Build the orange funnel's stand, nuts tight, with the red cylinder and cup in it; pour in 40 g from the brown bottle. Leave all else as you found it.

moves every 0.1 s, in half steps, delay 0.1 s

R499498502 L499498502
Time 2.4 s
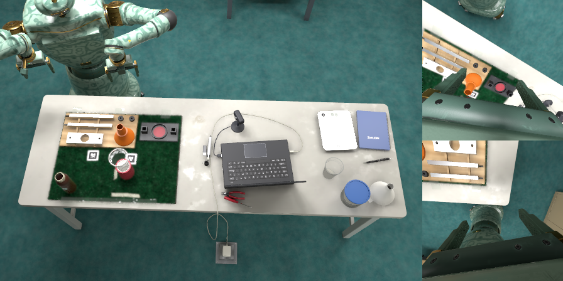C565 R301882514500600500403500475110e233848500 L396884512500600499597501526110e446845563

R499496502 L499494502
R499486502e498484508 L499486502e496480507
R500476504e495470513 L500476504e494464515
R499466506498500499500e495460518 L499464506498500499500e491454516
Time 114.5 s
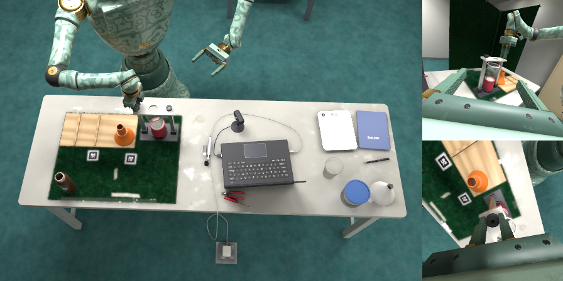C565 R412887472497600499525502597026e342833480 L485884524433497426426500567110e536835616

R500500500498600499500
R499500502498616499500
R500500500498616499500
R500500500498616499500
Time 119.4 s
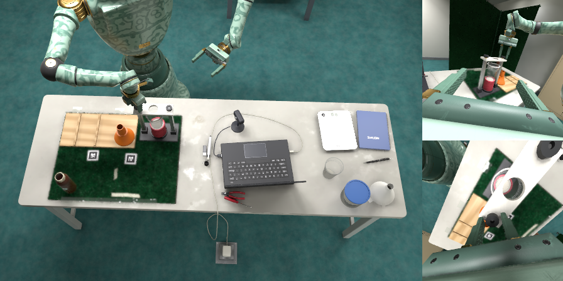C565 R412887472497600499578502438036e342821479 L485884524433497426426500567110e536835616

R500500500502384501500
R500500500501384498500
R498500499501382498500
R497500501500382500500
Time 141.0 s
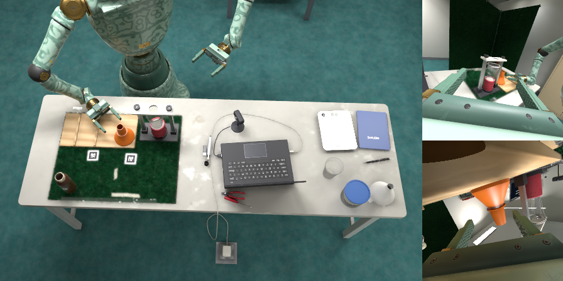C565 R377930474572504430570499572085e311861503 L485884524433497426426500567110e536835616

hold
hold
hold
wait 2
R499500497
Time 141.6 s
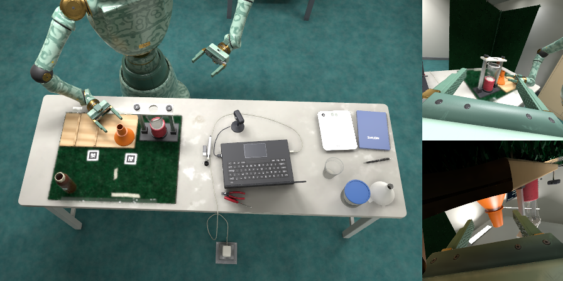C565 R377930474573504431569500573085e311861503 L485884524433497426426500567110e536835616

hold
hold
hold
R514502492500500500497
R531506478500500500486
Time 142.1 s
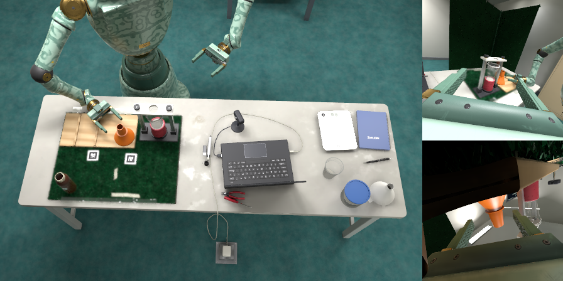C565 R377931473572504431569500573083e312862503 L485884524433497426426500567110e536835616

R546508464
R553506454
R545504461
R531502474502500501500e527500485
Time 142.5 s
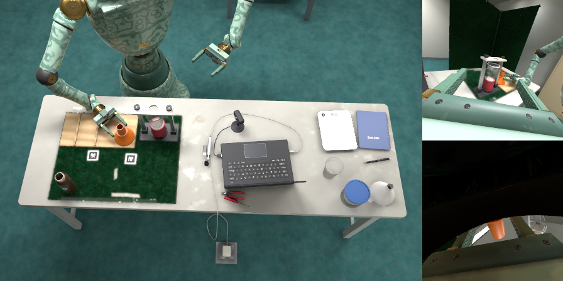C565 R388932465573503431569500573071e320864500 L485884524433497426426500567110e536835616

R515500485
R505500496500500500497
hold
R499498502500500500460
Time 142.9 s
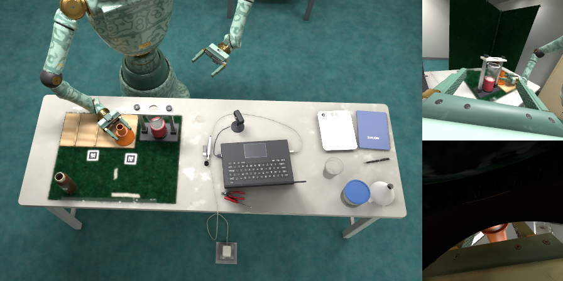C565 R391932462573504431569500573068e322864499 L485884524433497426426500567110e536835616

R497498501500500500460
R497502501502500501490
R499502502502500501490
R499502502503502499490
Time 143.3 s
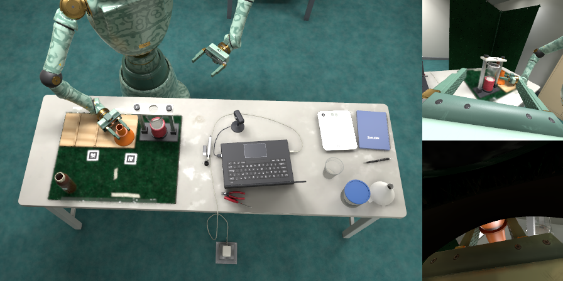C565 R391932462573504431569501573052e322864499 L485884524433497426426500567110e536835616

hold
hold
hold
hold
R499482502
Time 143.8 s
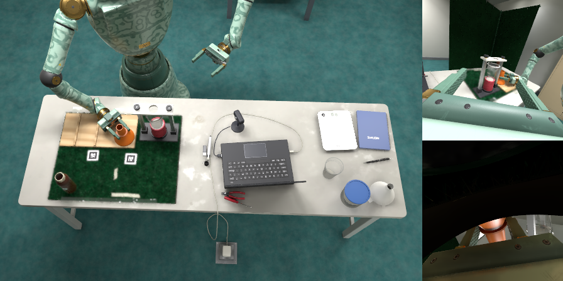C565 R391932462572504431569500572052e322864499 L485884524433497426426500567110e536835616

R497456501504498497500
R492424502509496484500
R486402504517496470500e448440494
R481392505524496456500e444440501
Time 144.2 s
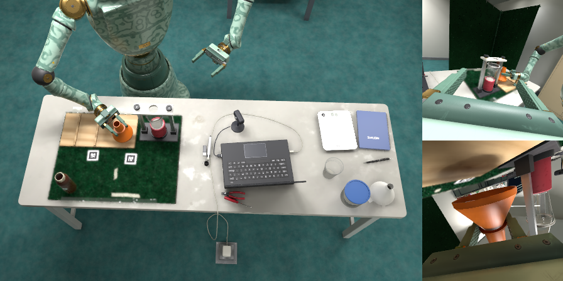C565 R389917462573501432568487572052e313854497 L485884524433497426426500567110e536835616

R481390505531494444500e443448512
R485390506535496437500e451460518
R490396506536500435500e462472518
R497402505535504433500e476486514
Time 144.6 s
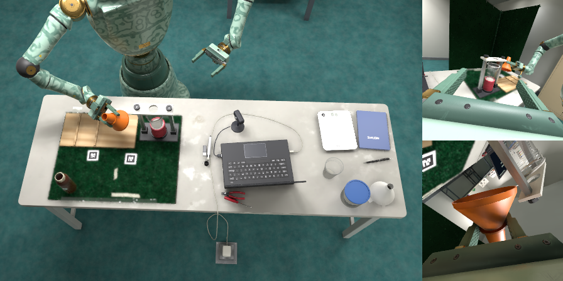C565 R386894464572487431550441564052e302844500 L485884524433497426426500567110e536835616

R505412503535506433500e488496509
R512420502535506433500
R516430504534506434500
R521440503534508434500
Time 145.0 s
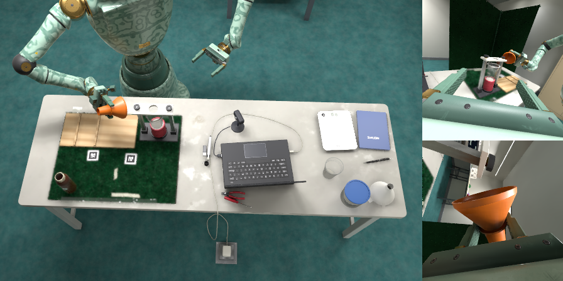C565 R388876464558473423514410541052e301845502 L485884524433497426426500567110e536835616

R528446504534508434500
R534454505534508434500e543546490
R539462504533508434500e554554489
R544470504531508433500e564566497
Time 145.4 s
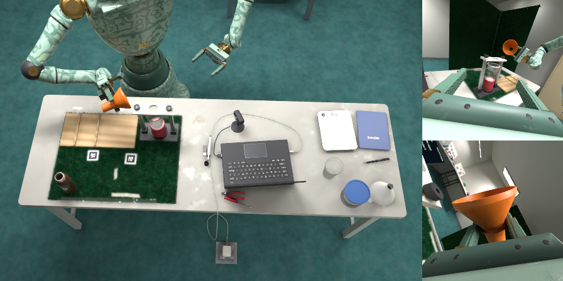C565 R396866465538470413468407518052e309855500 L485884524433497426426500567110e536835616

R548476504531508433500e570574505
R552486506530508434500e580578513
R556494506530506434500e588576522
R563502506529504432500e594572532
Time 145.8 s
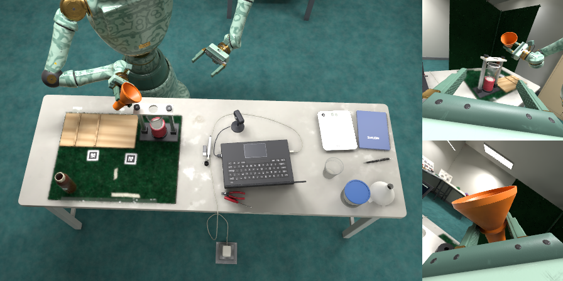C565 R407863466519477405426433502052e327871503 L485884524433497426426500567110e536836616

R568512506528504431500e598566539
R573522509527502432500e597558543
R576530508527498435500e591546546
R567530508521496446500e572530540
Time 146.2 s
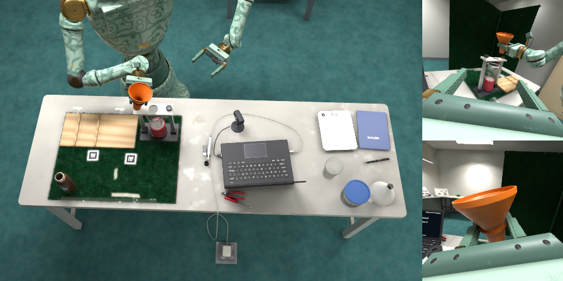C565 R421867467508488401403474495052e343882509 L485884524433497426426500567110e536836616

R551524508515496460500e551518528
R528514504510496478500e526508515
hold
hold
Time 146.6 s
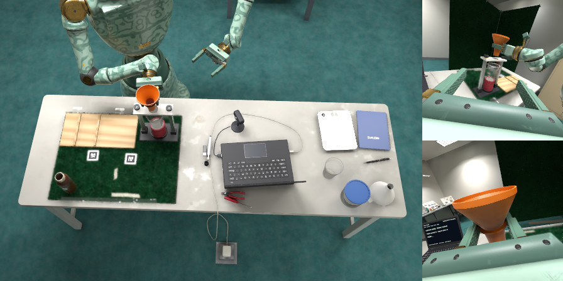C565 R430871468508497400400500492052e355887516 L485884524433497426426500567110e536835616

R499498502
hold
hold
hold
R499500502
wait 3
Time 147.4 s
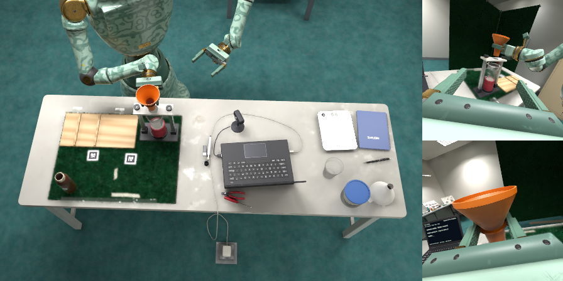C565 R430871468508496400400500492052e355887516 L485884524433497426426500567110e536835616

R505508503
R508520507497500501500
R506532506
R503540502
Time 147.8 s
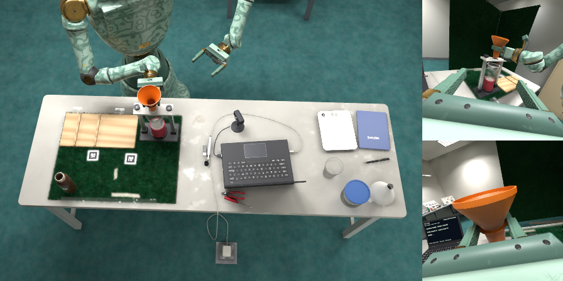C565 R432875469508495400400499492052e355888518 L485884524433497426426500567110e536835616

R502542501
R501540503e497502505
R499532502e499500502
R498520499
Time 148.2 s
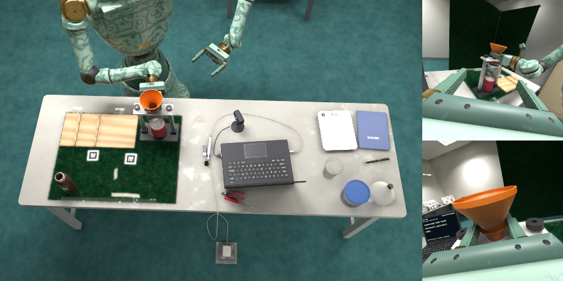C565 R432884469509495400400499492052e355888519 L485884524433497426426500567110e536835616

R499512502502500501500
hold
hold
R500498500
R500498500500500500510
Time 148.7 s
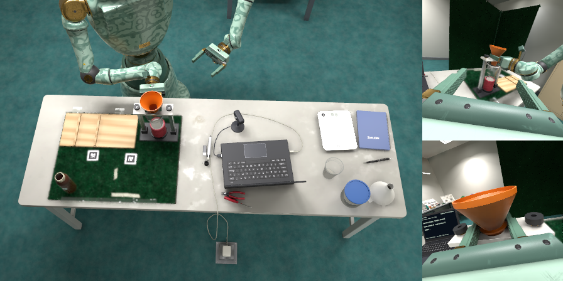C565 R432885469509496400400499491052e355889520 L485884524433497426426500567110e536835616

R500498500500500500505
hold
hold
R500500500498500499507
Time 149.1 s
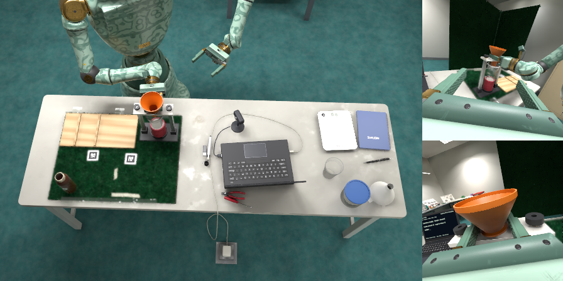C565 R432885469509496400400499491058e355889519 L485884524433497426426500567110e536835616

hold
R499500502
hold
R499500502500500500509
